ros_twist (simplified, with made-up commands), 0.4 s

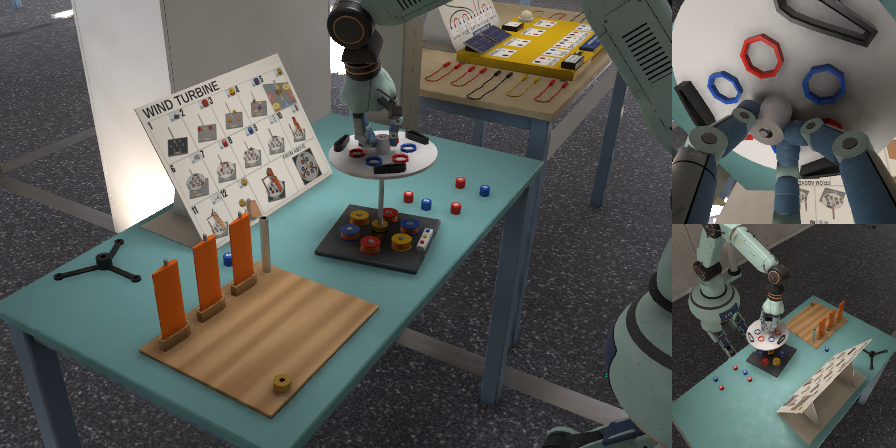R 519 -65 220, 1 -34 -94, 88 46 -16, 14, tips 0 -30 155, 5 5 145, -5 7 146. Base. Camera -2 970 713, 44 -75 -50, -86 -50 0

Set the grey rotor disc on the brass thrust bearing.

twist: {linear: {x: 0.000, y: 0.000, z: -0.021}, angular: {x: 0.00, y: 0.00, z: 0.00}}
gripper: {position: 0.000}
thumb: {thumb_x: 0.000, thumb_y: 0.000, thumb_z: 0.000}
index: {index_x: -0.007, index_y: -0.020, index_z: -0.010}
middle: {middle_x: 0.007, middle_y: -0.027, middle_z: -0.011}
cmd_vel: {linear: {x: 0.000, y: 0.000}, angular: {z: 0.000}}
